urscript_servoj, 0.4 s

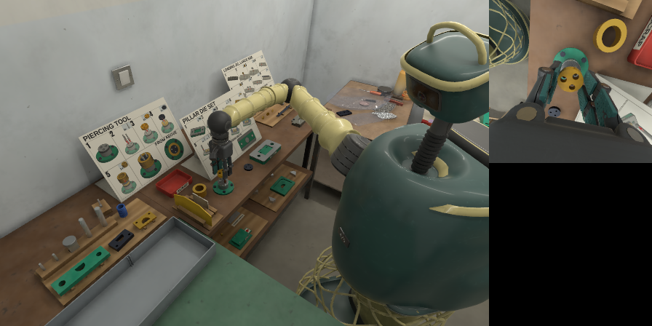R joints 116 89 71 130 95 95 1, 497 -451 99, 0 0 -100, 65 -76 0, 41. Torso joints 529. Base. Camera 605 436 866, -17 -76 -63, -98 22 0
servoj([2.0253, 1.5507, 1.2377, 2.2743, 1.6595, 1.6560, 0.0217])
rq_move(161)
set_torso([0.529])
set_base([0.000, 0.000, 0.0000])

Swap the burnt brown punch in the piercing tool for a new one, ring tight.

servoj([2.0360, 1.5473, 1.2455, 2.2705, 1.6729, 1.6699, 0.0226])
rq_move(175)
set_base([0.000, 0.000, -0.0004])
